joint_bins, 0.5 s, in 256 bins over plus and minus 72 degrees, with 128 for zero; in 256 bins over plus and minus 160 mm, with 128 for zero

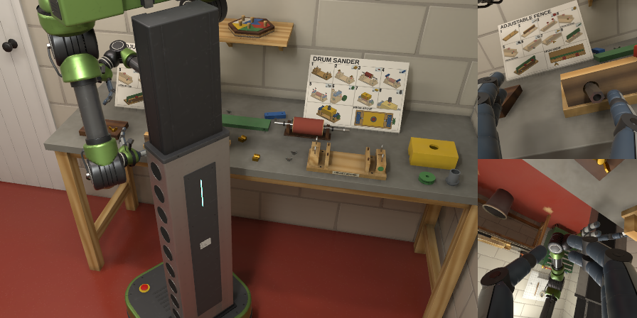R joints -10 22 81 74 -98 146, 482 39 192, -59 46 -67, -31 -89 -34, 26, tips 0 -22 146, 12 21 147, -12 21 147. L joints -14 -30 95 84 -72 -39, 306 -28 61, 63 -78 1, -73 -59 -35, 126, tips 0 75 145, 12 -74 146, -12 -74 146. Torso joints 727. Base. Camera -1166 622 1102, 63 -50 -59, -62 -78 -1

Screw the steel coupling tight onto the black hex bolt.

128 128 128 128 128 128 52 128 128 128 128 128 128 128 128 128 136 131 126 125 120 129 255 128 128 128 128 128 128 128 128 128 128 128 128 128
